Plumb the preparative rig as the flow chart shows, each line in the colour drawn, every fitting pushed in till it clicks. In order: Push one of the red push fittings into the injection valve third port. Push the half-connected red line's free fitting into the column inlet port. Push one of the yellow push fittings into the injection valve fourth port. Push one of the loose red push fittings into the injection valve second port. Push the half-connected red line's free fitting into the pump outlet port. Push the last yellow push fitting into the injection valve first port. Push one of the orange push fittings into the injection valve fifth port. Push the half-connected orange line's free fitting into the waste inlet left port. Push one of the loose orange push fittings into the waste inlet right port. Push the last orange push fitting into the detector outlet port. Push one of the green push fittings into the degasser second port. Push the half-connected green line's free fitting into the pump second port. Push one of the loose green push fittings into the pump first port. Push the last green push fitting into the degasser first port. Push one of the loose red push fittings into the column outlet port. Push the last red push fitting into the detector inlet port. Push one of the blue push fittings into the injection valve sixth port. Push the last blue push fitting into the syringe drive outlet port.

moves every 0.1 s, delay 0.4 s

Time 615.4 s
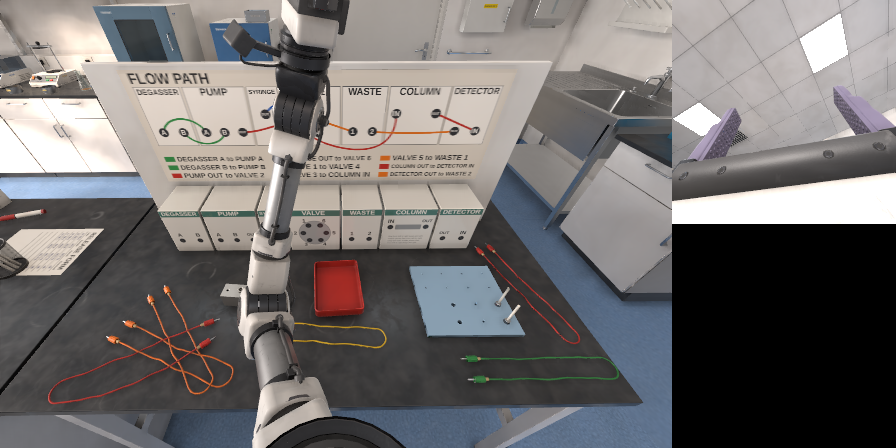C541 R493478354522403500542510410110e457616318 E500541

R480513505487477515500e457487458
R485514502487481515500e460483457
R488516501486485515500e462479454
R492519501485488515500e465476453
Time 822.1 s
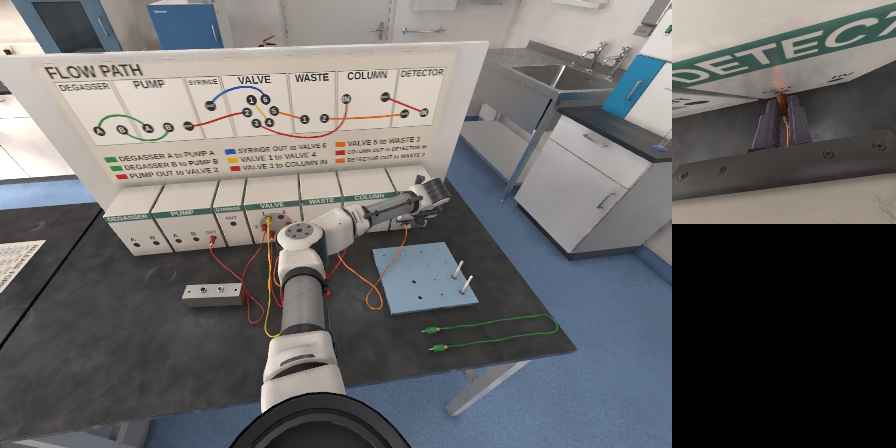C544 R555654414492587548599500515011e484599335 E492544

R500500499
hold
hold
R500500500500500500515
hold
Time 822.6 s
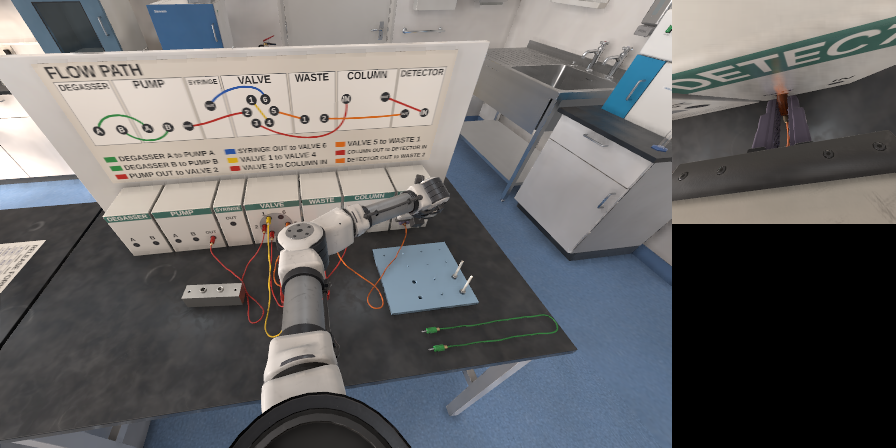C544 R555654414493587549599500514011e484599335 E492544

hold
hold
R500498499
R501490494e496492501
R502482489500501500500
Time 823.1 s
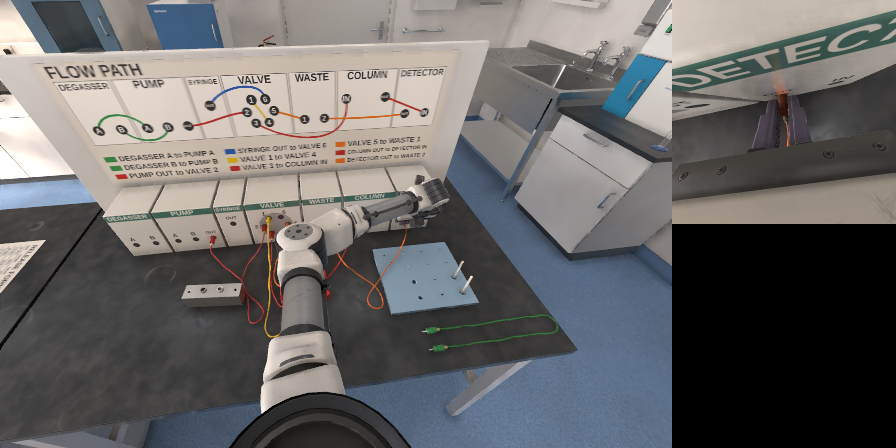C544 R555654414493587549599500514022e484599335 E492544

R502479484500505500500
R502483482500510500500
R501489483500515500500
R501494485500519500500
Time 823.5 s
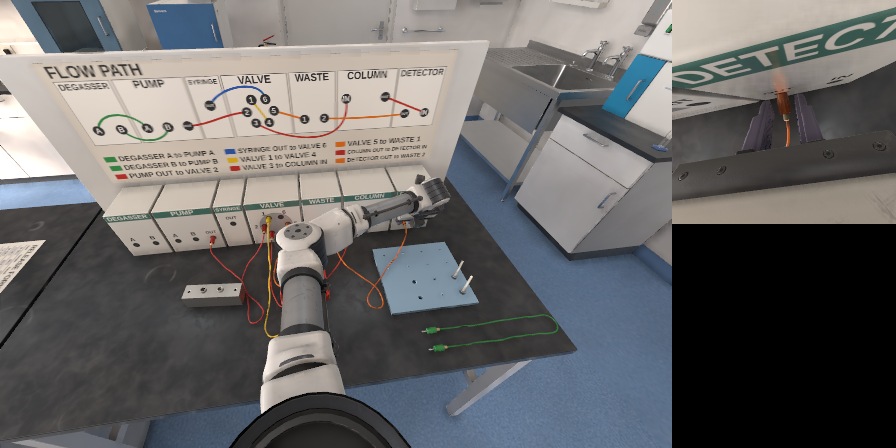C544 R555652412493587550599500514026e482597335 E492544

R501497485499520500500e477498494
R502498485499520500500e479498494
R502498486500520500500e480499493
R502498486500520500500e481500493
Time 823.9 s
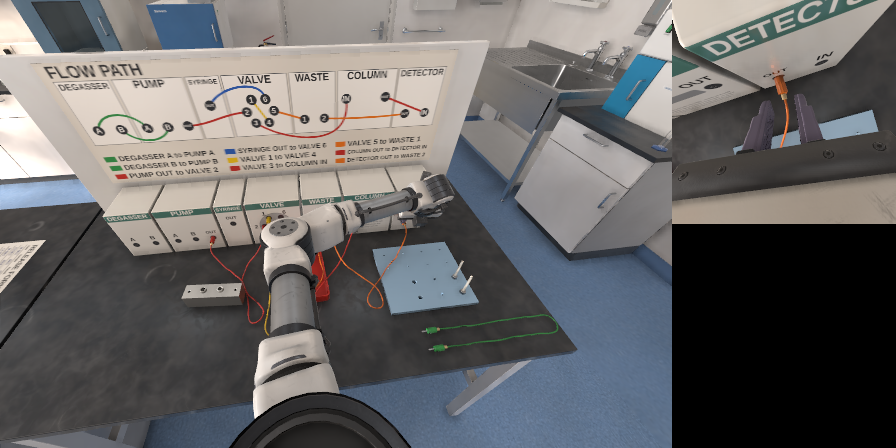C544 R556645405501586550600500498026e474596334 E492544

R502499485500520500500e482500493
R502498485500520500500e483500493
R501498486500520500500e484500493
R502498486499521500500e487501494
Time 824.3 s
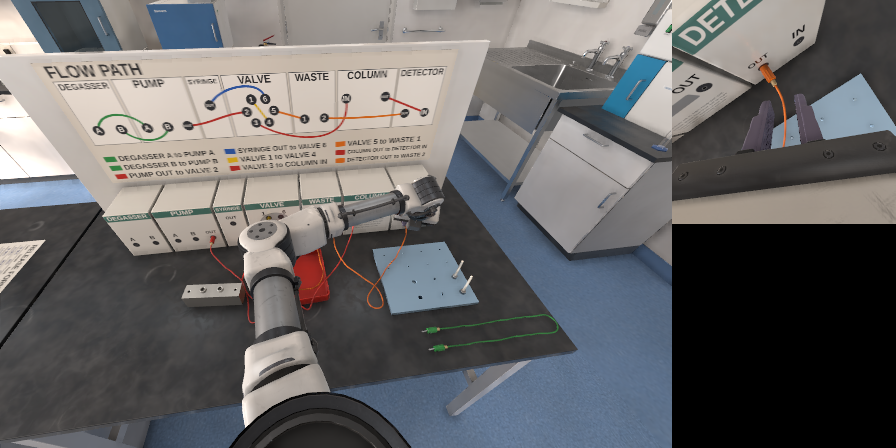C544 R556645399515587548595500470026e466595331 E492544

R502498486499521500500e487501493
R502498486500520500500e489500494
R501498486500520499500e490500495
R501498486500520500500
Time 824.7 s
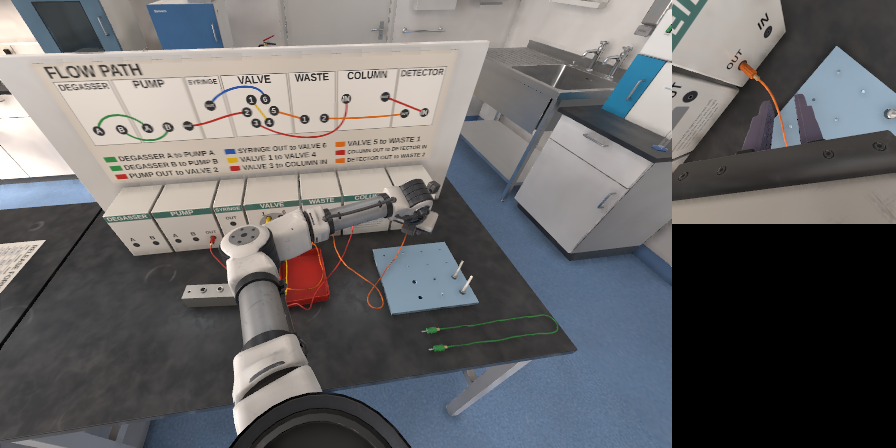C544 R557644393528587542583501444026e459595328 E492544

R501498487500520500500
R502498486500520500500
R502499486499520500500
R501499486499520500500
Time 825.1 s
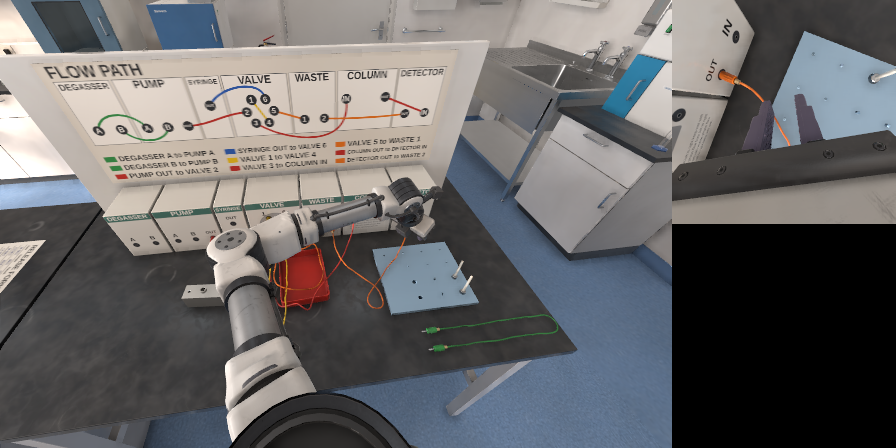C544 R558643388539587532563500423026e455595326 E492544

R502499486500520500500e499501499
R502498486500520500500
R502498486500521500500
R502498485500521500500
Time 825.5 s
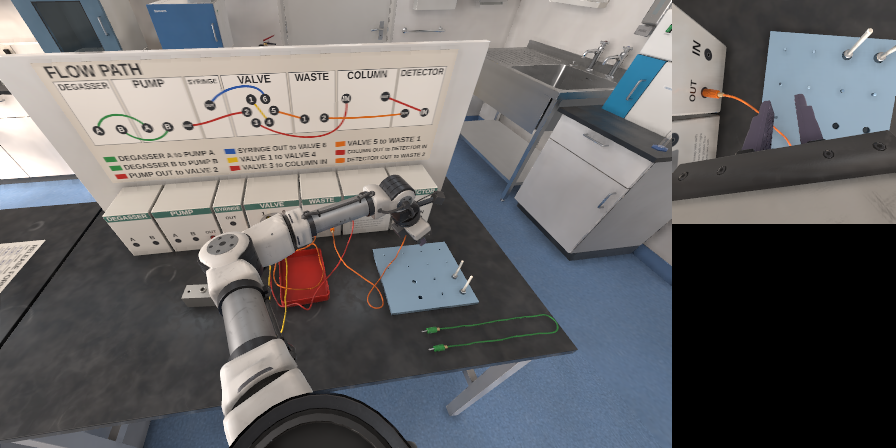C544 R559642382546587519539500408026e454597325 E492544

R502499485500520500500
R502499485500520500500e505500503
R502499486500520500500e506499503
R502499486500520500500e507499504
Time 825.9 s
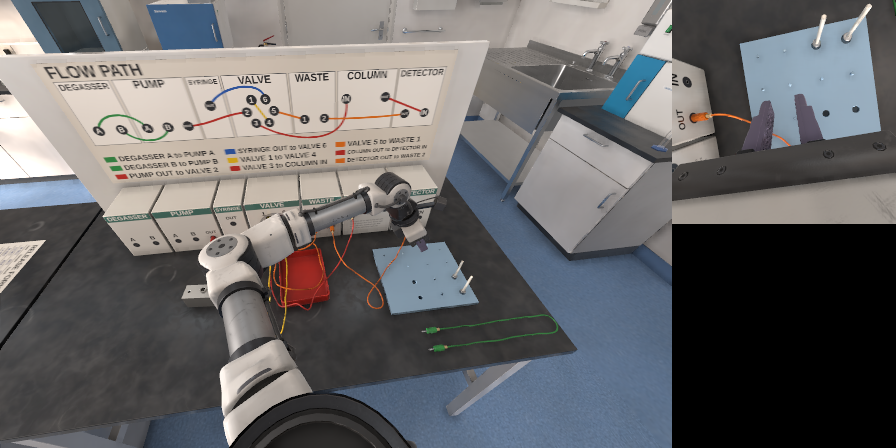C544 R559642376550587506511500401026e454598325 E492544

R502499486499520500500
R502499486499520500500
R501499486500520500500
R502499485500520500500
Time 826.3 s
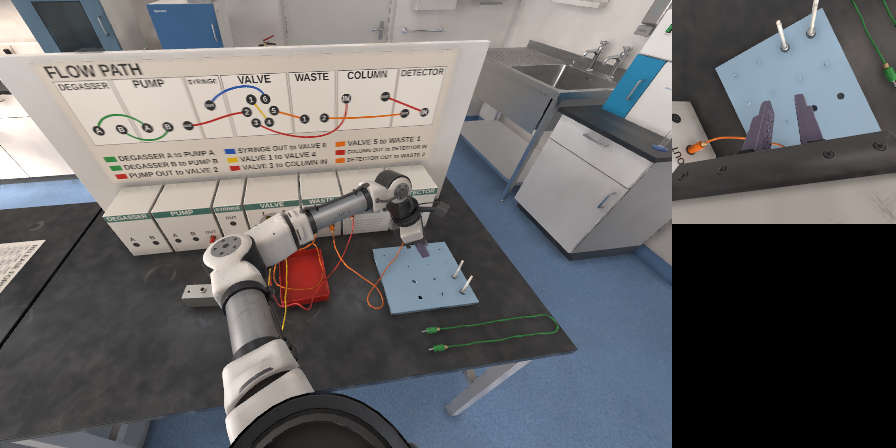C544 R560641370549587492482500402026e456598326 E492544

R502499486500520500500
R502500486500520500500e512496506
R502500486500521500500
R502500486500520500500
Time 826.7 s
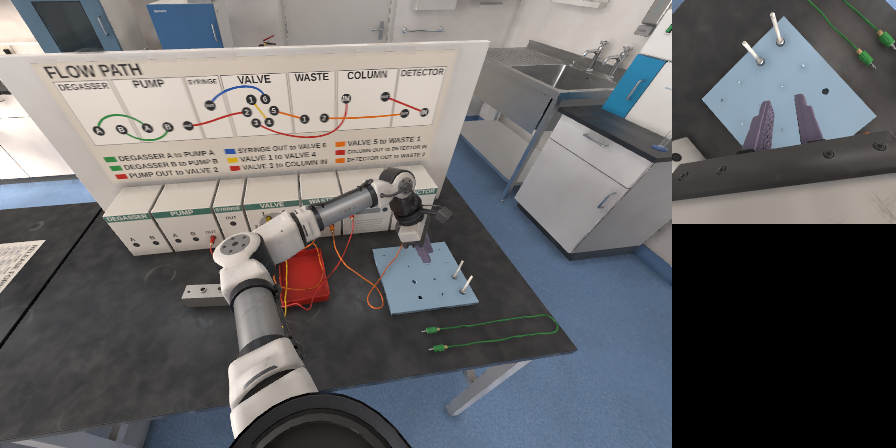C544 R561641364545587478455500411026e460598328 E492544

R502499486500520500500
R501500486500520501500
R502500486500520501500e514495506
R502500485500520500500e514495505
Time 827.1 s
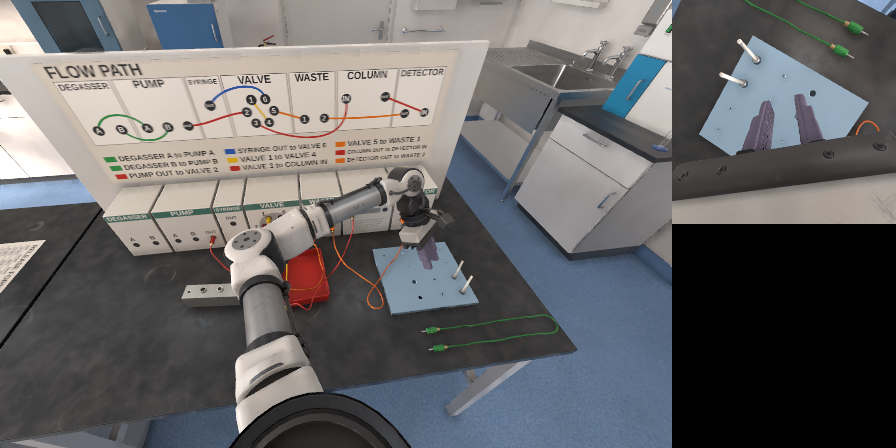C544 R562640358537586466431500427026e465598330 E492544

R502500485500520500500e514496505
R502500485500520500500e515497505
R502500485500520500500e515496505
R502499486500520500500
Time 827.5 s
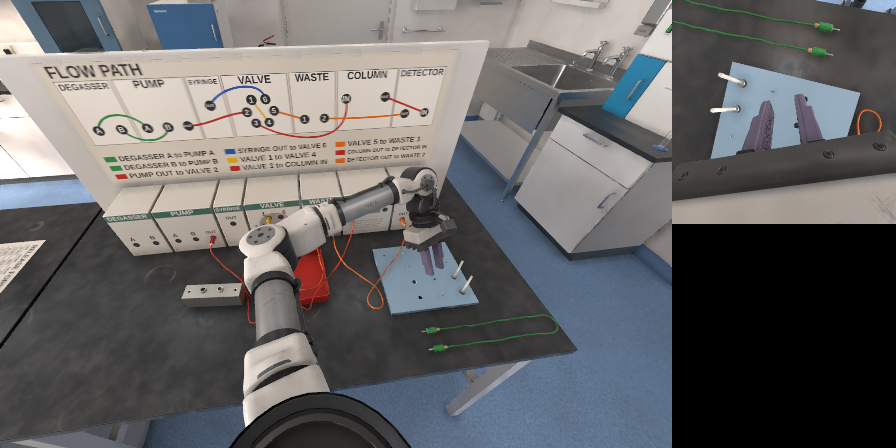C544 R563640352525587457414500450026e471596333 E492544

R502499486500520500500
R502500485500521500500
R502501485500520500500e514486505
R502501485500520500500e514481505
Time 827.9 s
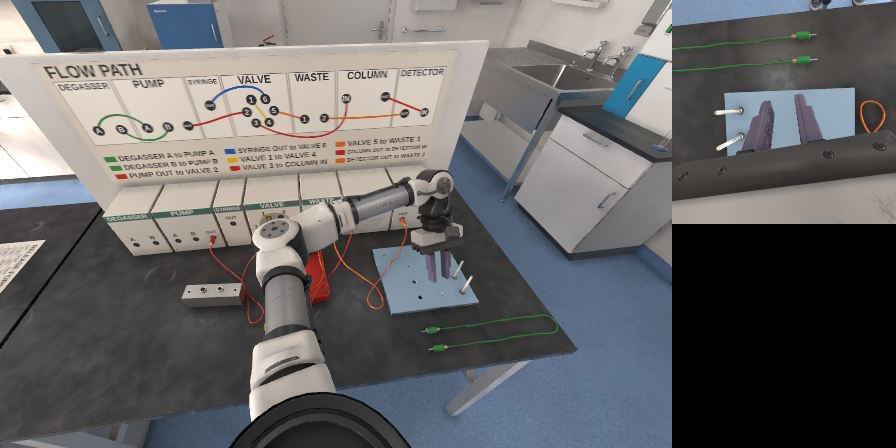C544 R563640346512587452403500476026e476595334 E492544

R501500486500520500500e515483505
R502501485500520500500e515482504
R502502486500520500500e515484503
R502503486500520500500e516483503
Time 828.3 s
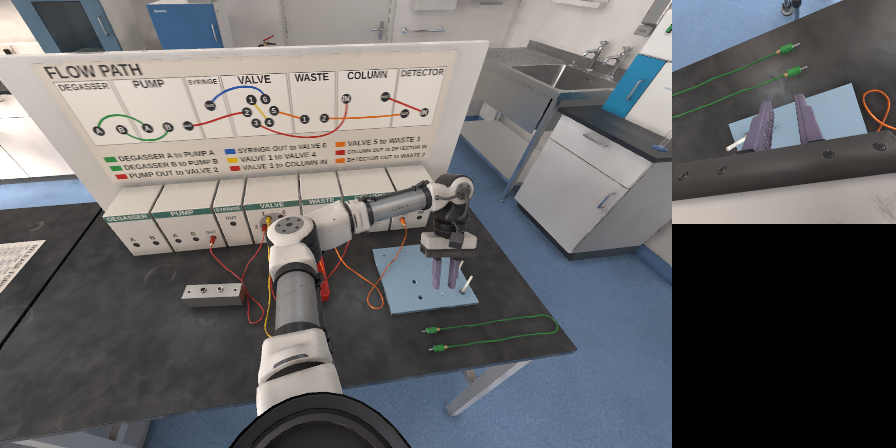C544 R564640340498587450400500505026e482591336 E492544

R502504485500520500500e517483502
R501504485500520500500e517487502
R502505486500520500500e516491501
R501505488500519500500e516487501
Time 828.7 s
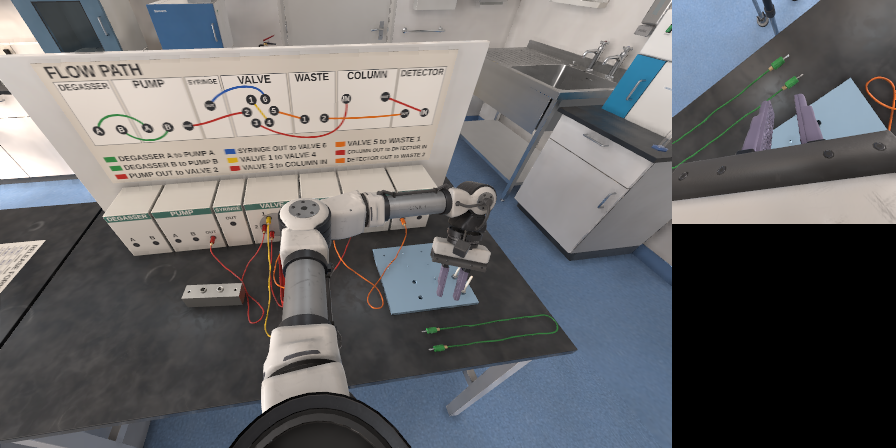C544 R565641335484587453406500533026e488584338 E492544

R501503492500512500500e511486500
hold
hold
R500499500500500500500
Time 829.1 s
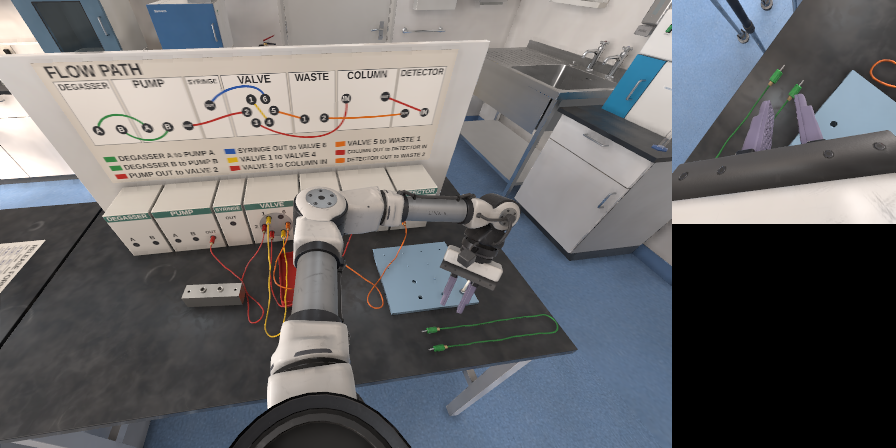C544 R566643329471587460419500559026e495579338 E492544

R500503499500501500500
R501506495500508500500
R501508490500515500500
R502509488500520500500
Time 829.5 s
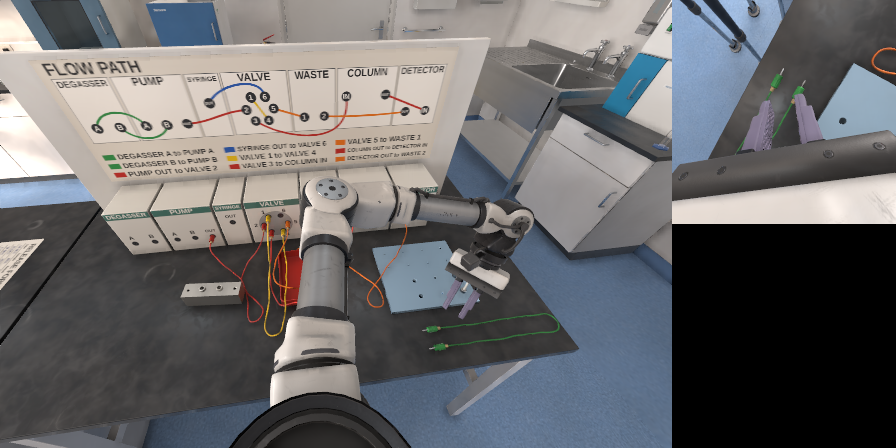C544 R566642327468587462423500564026e496575338 E492544

R502509488500521500500e516500500
R501510489500520500500e517498499
R501511490500520500500
R501513491500520500500
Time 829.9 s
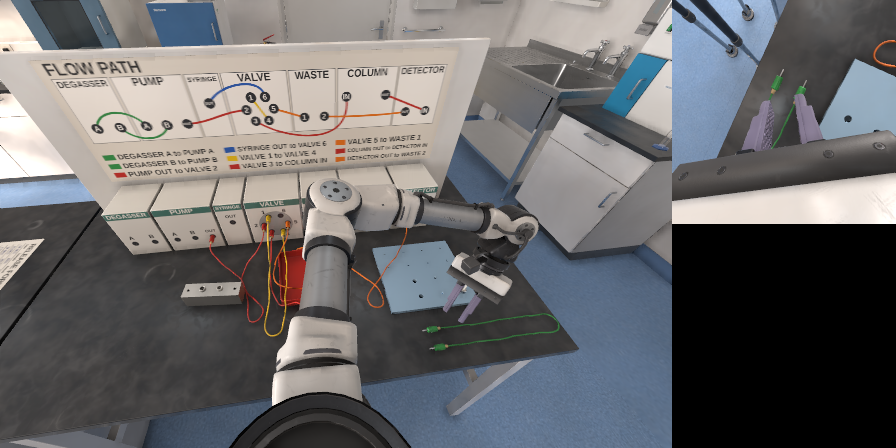C544 R566644324463587467433500574026e500577338 E492544

R502511492500520500500
R501513492500520500500
R501512493500519500500e511502499
R500508496500512500500e507499499
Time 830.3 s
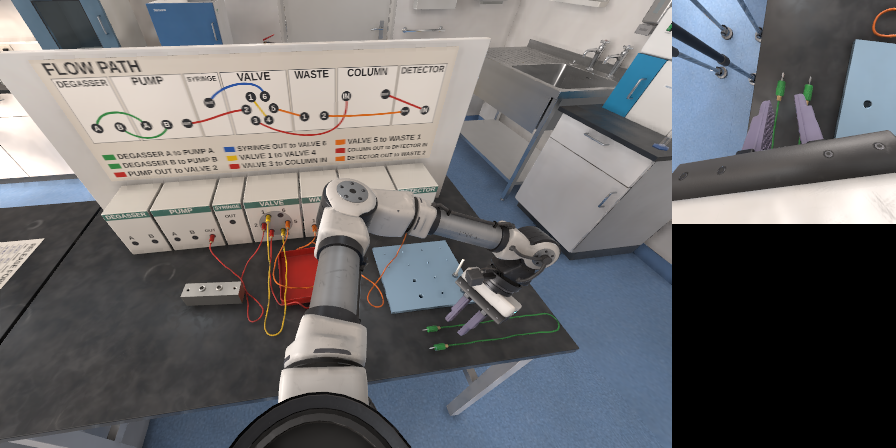C544 R567648320455587479458500591026e506577338 E492544

R500503498500505500500
hold
hold
hold
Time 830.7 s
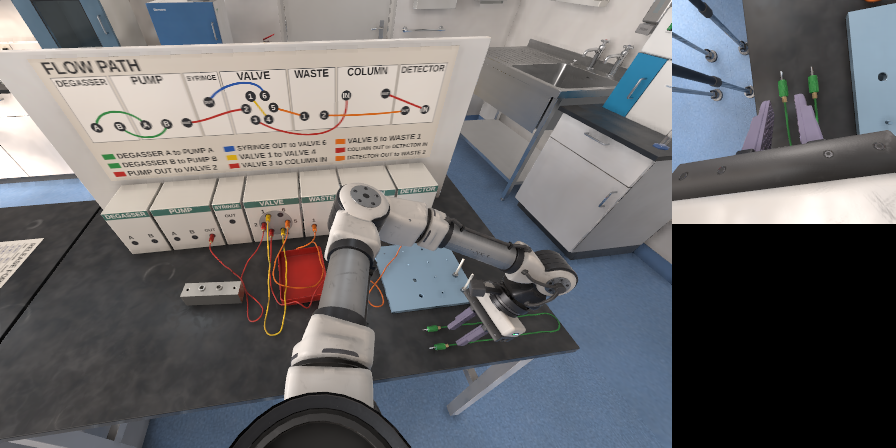C544 R567654317451587492483500599026e510579337 E492544

hold
R500499500
R500498500
hold
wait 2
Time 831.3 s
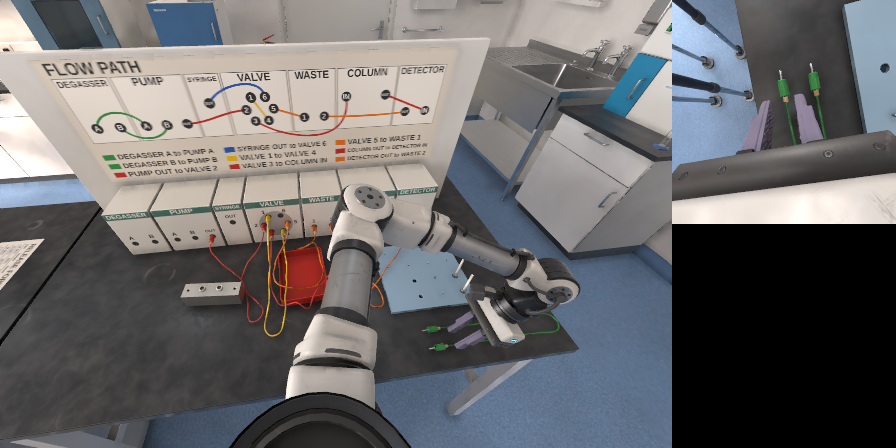C544 R567654317451587493485500599026e510579338 E492544

R495508500
R490516499
R487521498
R489520497
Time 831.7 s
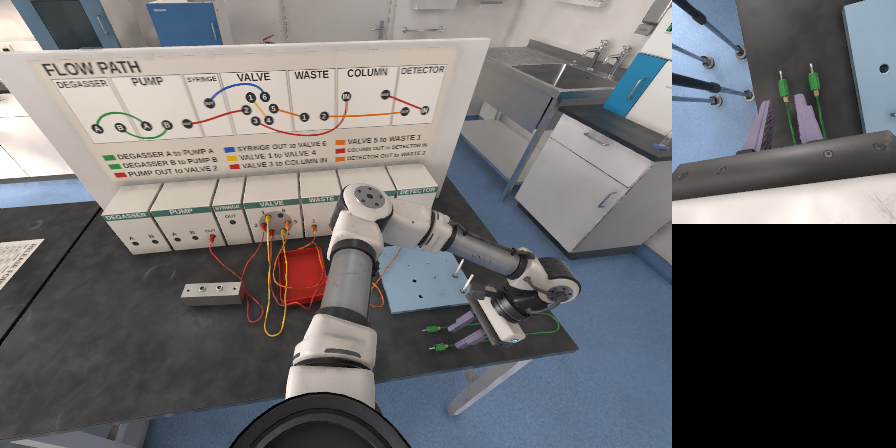C544 R567653317451587493485500599026e510578338 E492544

R491516498
R494511499
Re500499500
R499502499
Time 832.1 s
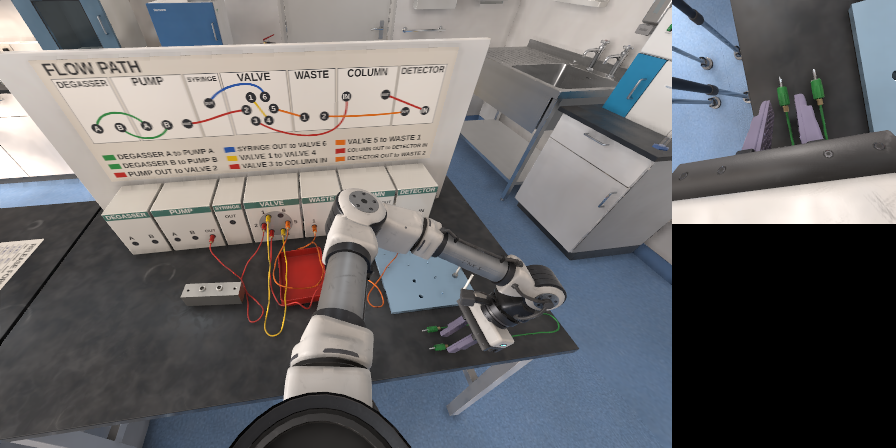C544 R563661316450587492485500599026e507583338 E492544

hold
R500500500
R500500501500500500474
hold
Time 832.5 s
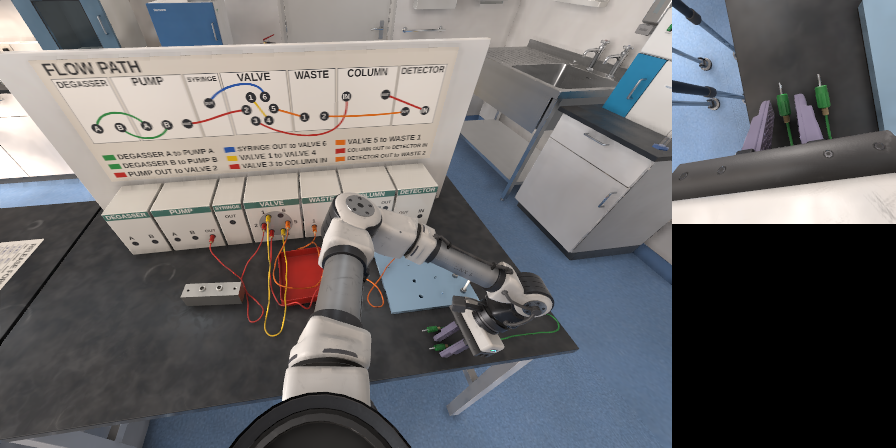C544 R561664316451587493485500599026e506583338 E492544

hold
hold
hold
hold
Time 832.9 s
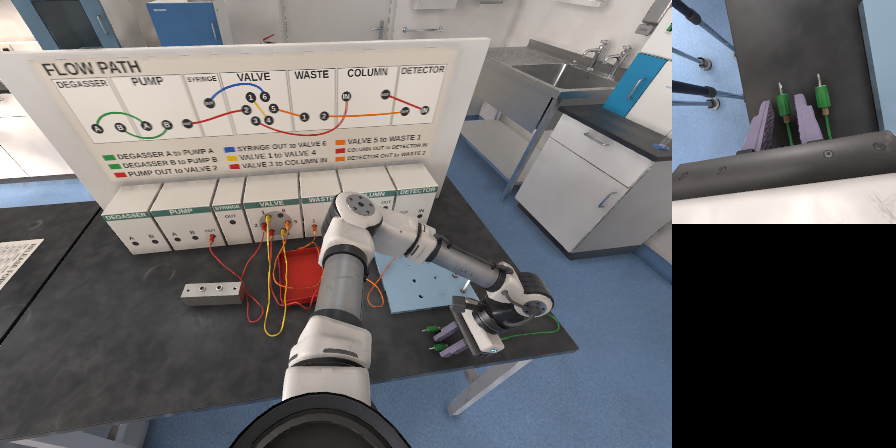C544 R561664316451587493485500599026e506583338 E492544

R500498500
R500493500
R500486500
R500478500
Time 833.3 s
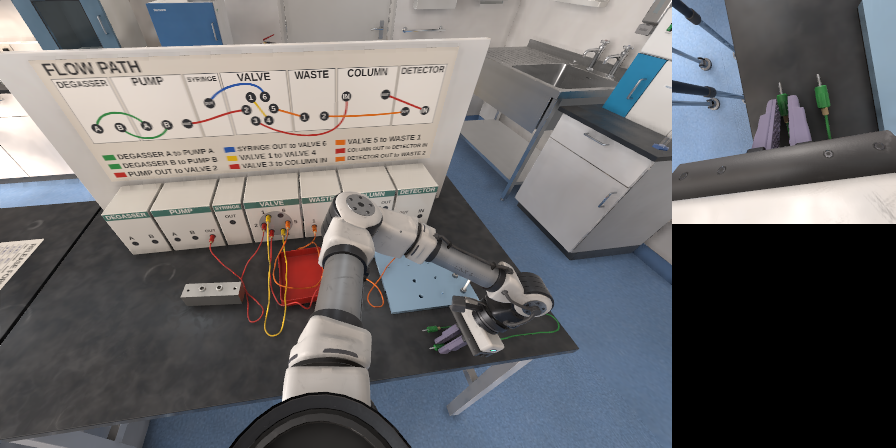C544 R561664316451587493485500599011e506583338 E492544

R500474500
R500474500e498484500
R500479500
R500487500
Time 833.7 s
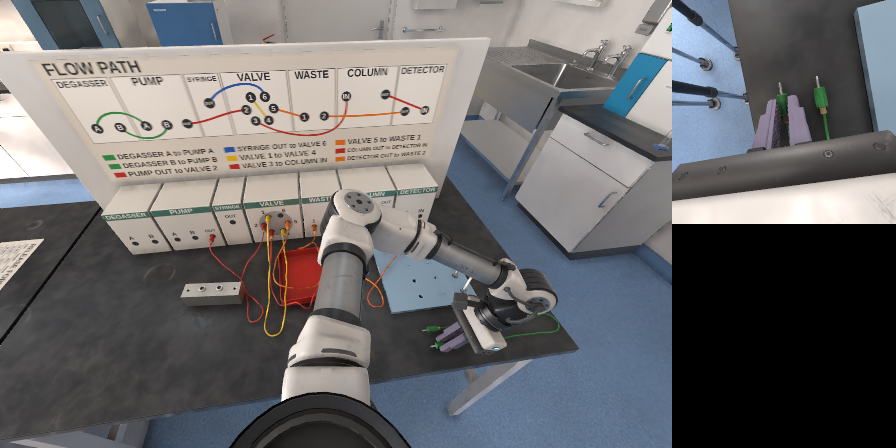C544 R561660316451587493485500599011e506582338 E492544

hold
hold
hold
R500487500500494501500e501481499
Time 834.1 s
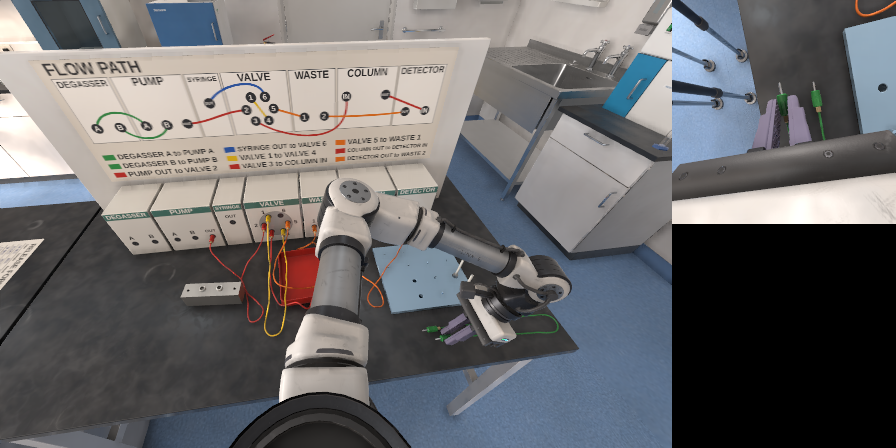C544 R561650316451587493485500599011e504576338 E492544

R500472500500488503500e499470498
R500461500499483504500e498470497
R499460500498481504500e494478497
R500457501498480504500
R500458500498480504500
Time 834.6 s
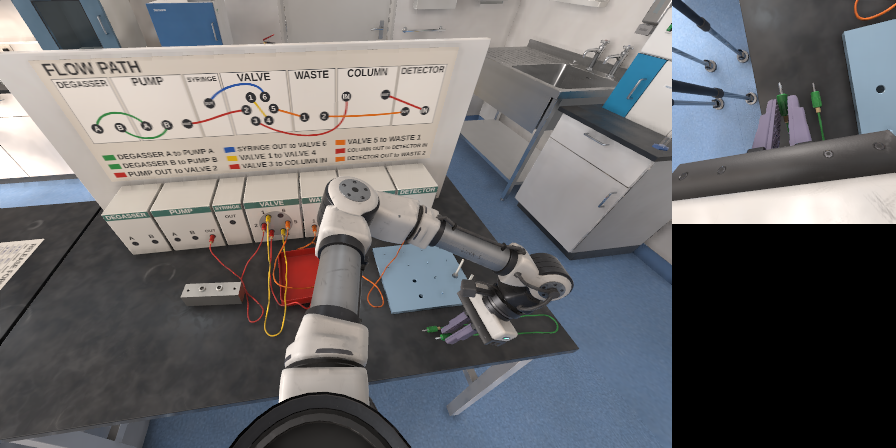C544 R561647316450586490480500598011e505570338 E492544

R499458500498480504500e490482497
R499458500498480504500e489480496
R499457500497480504500e489480495
R500457501497480503500e488482495
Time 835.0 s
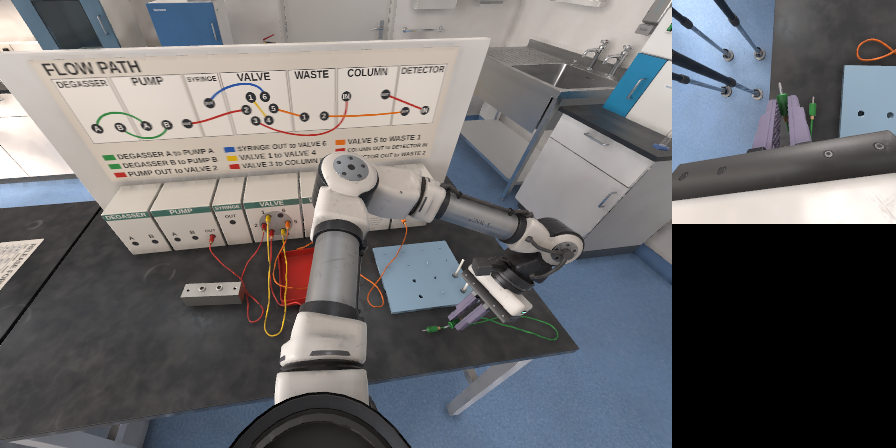C544 R561629316450583475455500589011e501561337 E492544

R500457501497481503500e488481494
R500458501496481503500e488488496
R499458501496480503500e486490496
R499457502496480503500e485486494
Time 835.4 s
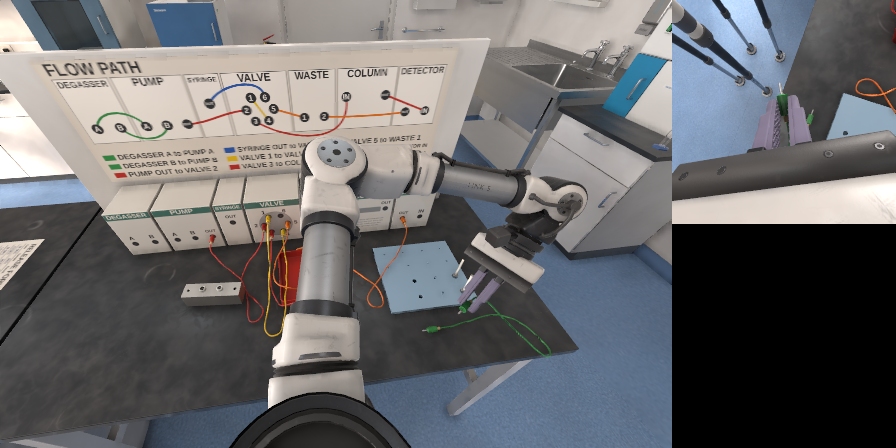C544 R561612316456580459432500573011e496553335 E492544

R499457500496480502500e485486494
R500458499496481502500e484497497
R500458499496481501500e483506500
R500458500495480501500e484509501
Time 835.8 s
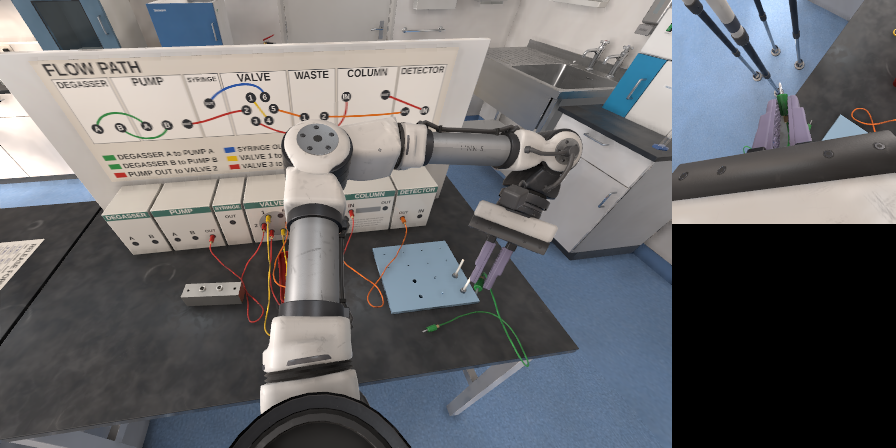C544 R561595317467576444414500551011e491548332 E492544

R499458500495480501500e484504499
R499458499495480501500e485504499
R500458499495481500500e487507500
R500458500495481500500e488510501
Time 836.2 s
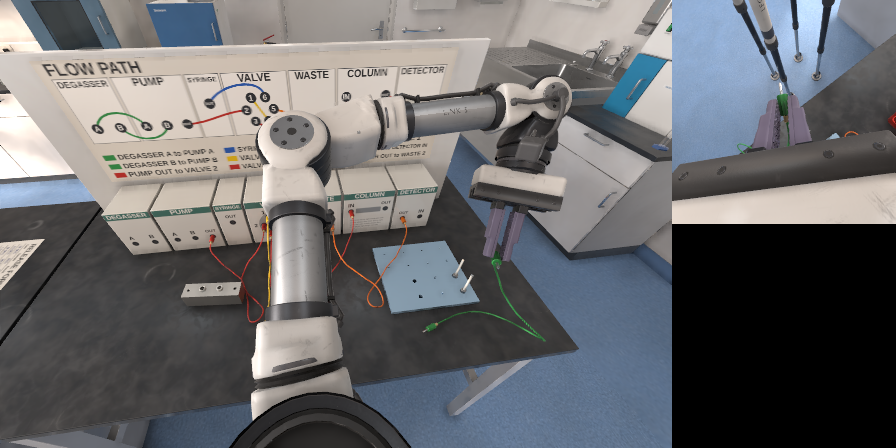C544 R561577317482572433403500526011e484548332 E492544

R499457500495480500500e489510501
R499457500496480500500e490508500
R499457500496480499500e492507500
R500457500496481499500e494506500
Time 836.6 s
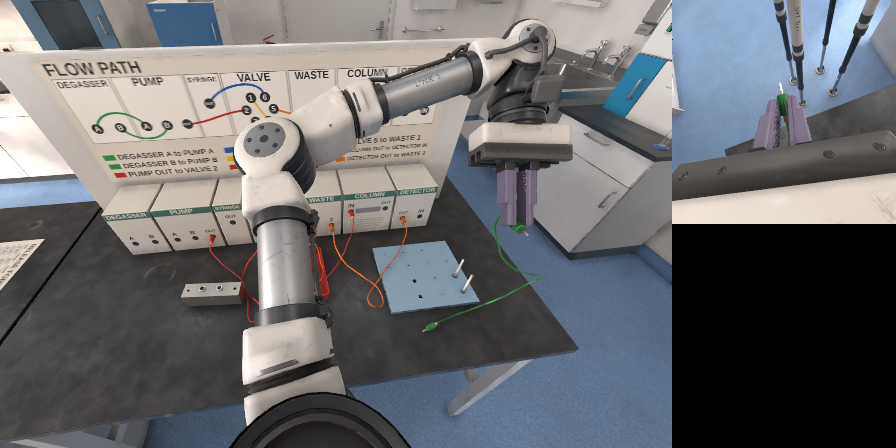C544 R560559316502568426400500498011e478550331 E492544

R500457500495481498500e494505500
R499457499495480498500e495503500
R499458499496480498500e497503500
R499457500497480498500e499499499
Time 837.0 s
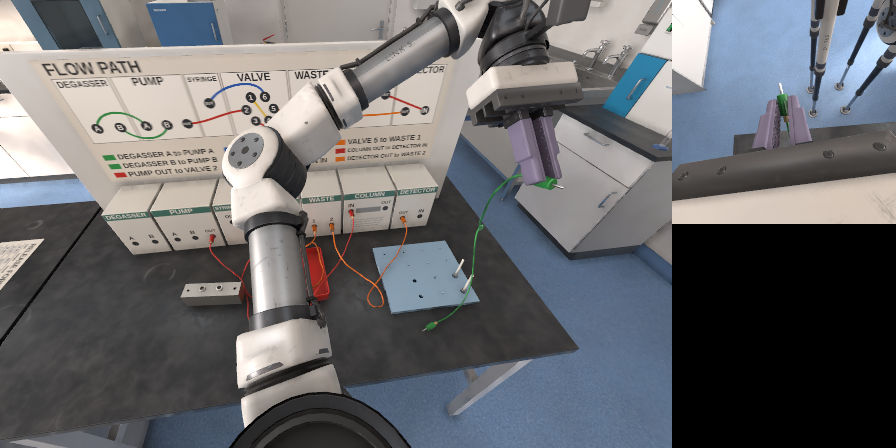C544 R560541317524563426405500469011e475552331 E492544

R500457500497481497500e498494497
R500459500497481497500e496491496
R500466500497484497500e498492497
R500474500498488498500e498493497
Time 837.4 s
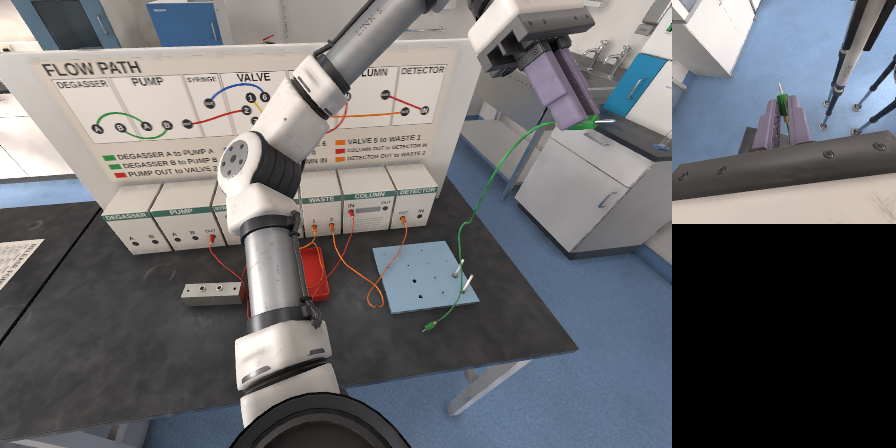C544 R560524316545558433417500444011e474553331 E492544

R501479500498490498500e500494498
R501479499498490498500e502496499
R500479499499490498500
R500479500499490498500e501492497
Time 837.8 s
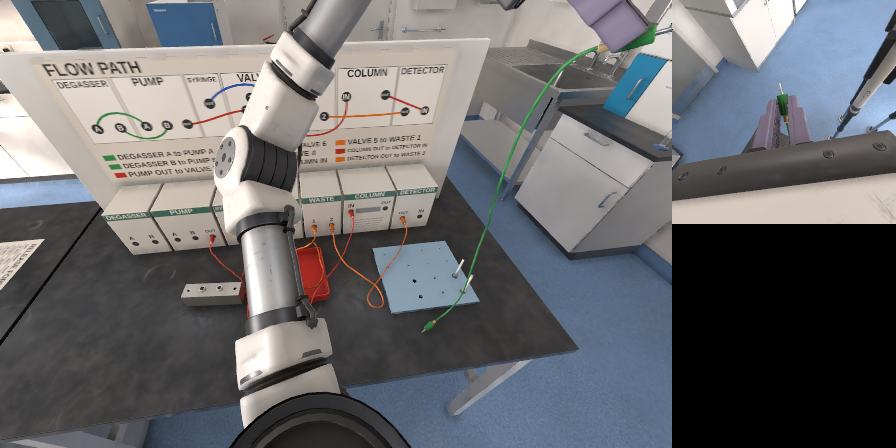C544 R559509317563554444433500426011e473549330 E492544

R500478500499490498500e503492498
R500478500499490498500
R500474499499488498500
R497469499499486497500e498484492
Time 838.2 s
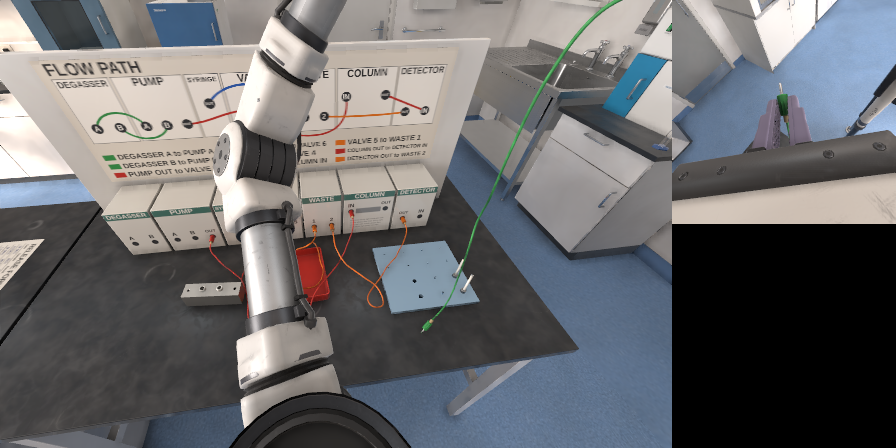C544 R560500316571551452444500417011e473546328 E492544

R491465500499483496500e494483489
R485464501498481496500e484481484
R476469501499480496500e472482479
R468475500499480495500e465488478
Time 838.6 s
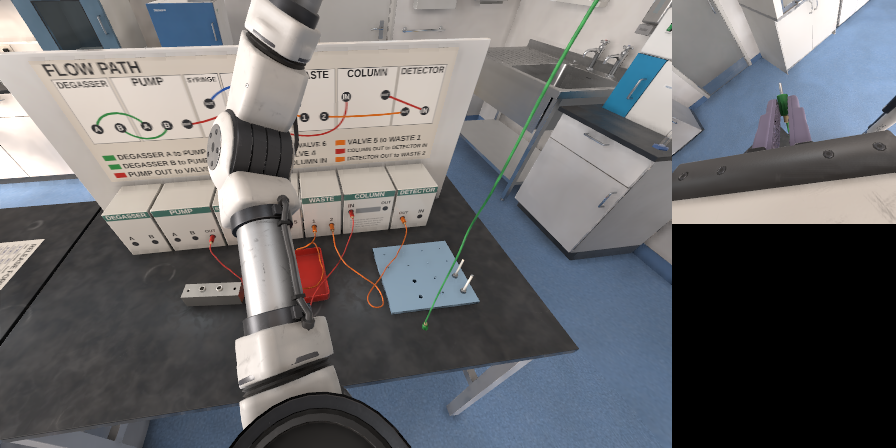C544 R560490316579549463458500409011e472541326 E492544

R462485502500480495500e461497478
R459492503500481496500e459502477
R458496503500481496500
R458498502500481496500
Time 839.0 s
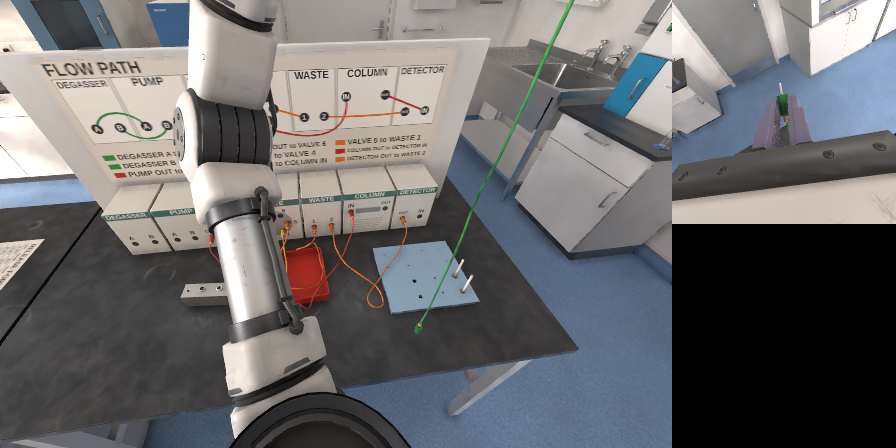C544 R552477317589543485484500401011e463534318 E492544

R458499502501480496500
R457499503501480496500
R457499503501480497500e467506469
R458499503501481497500e469506467
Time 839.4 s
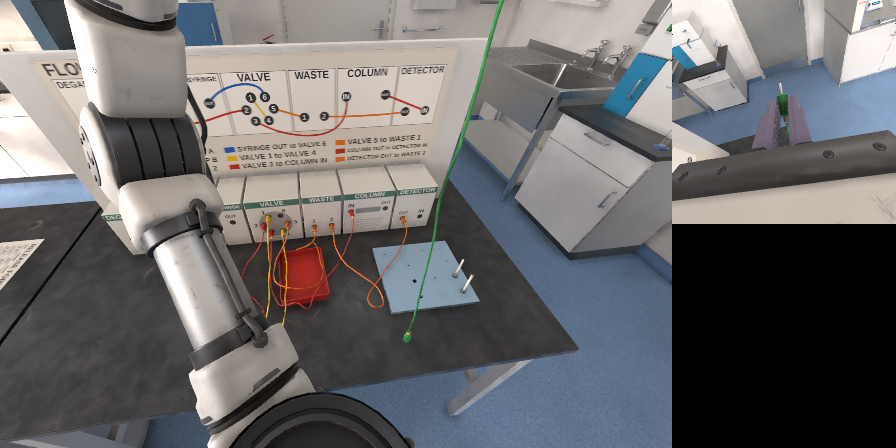C544 R535473317592537511512500401011e447536309 E492544

R457499503502481496500
R457500503502480496500
R457499503502480497500
R458499503502480497500
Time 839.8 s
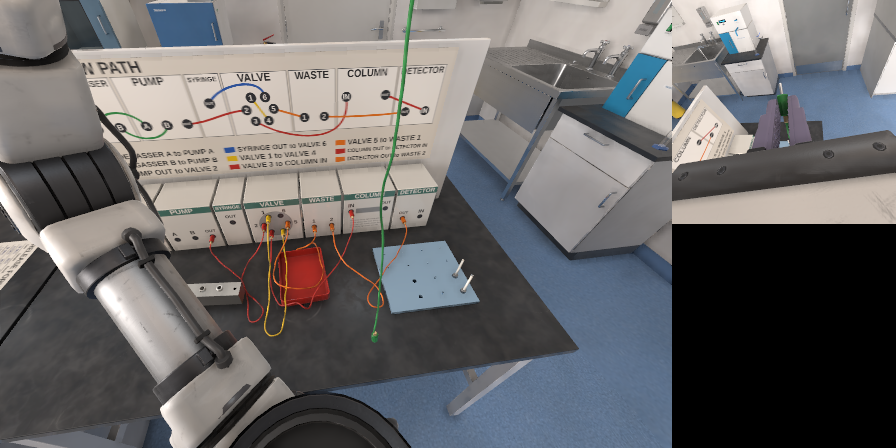C544 R518473318587532537539500408011e433539297 E492544

R458499503503480497500e481506468
R460499503503481498500e483507469
R474499501502488499500e490504480
R490500500
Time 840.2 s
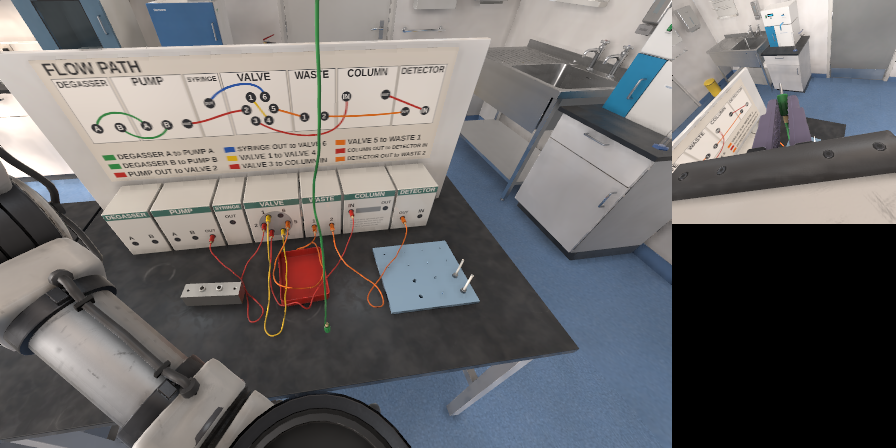C544 R500472319575526560563500422011e424542285 E492544

hold
hold
hold
R479499502501497499500
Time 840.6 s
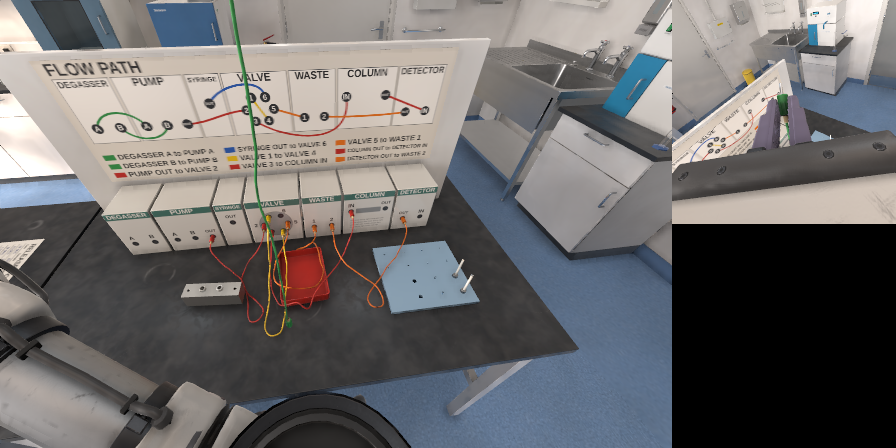C544 R487472320561522576578500437011e420544276 E492544

R458499504501494499500
R443499505e491512488
R441499505500498500500e493510490
R441499504500499500500e495508493
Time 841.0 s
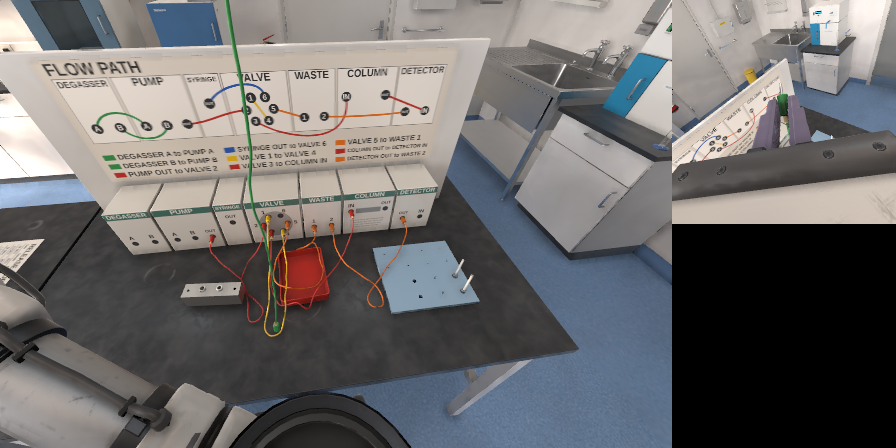C544 R487472320561522576578500437011e419545276 E492544

R442499504e496505493
R441499504e497502492
R443498503e499498492
R455499502
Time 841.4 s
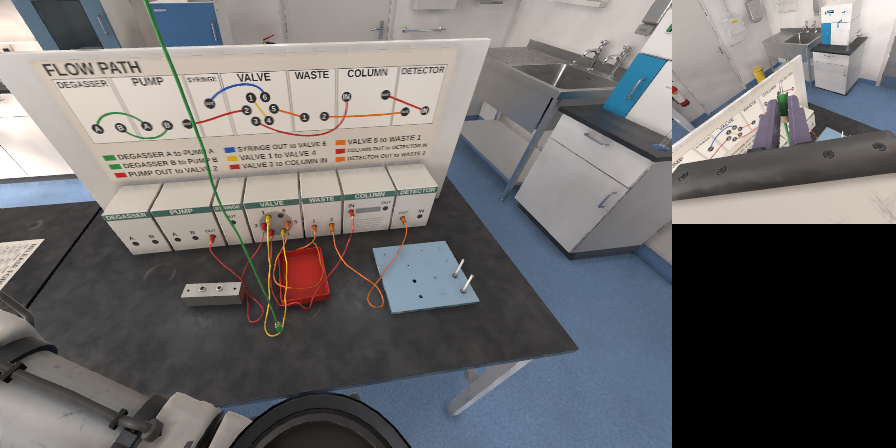C544 R464472322557521579581500441011e416549272 E492544

R468499502
R476499502
R477499502
R479499502
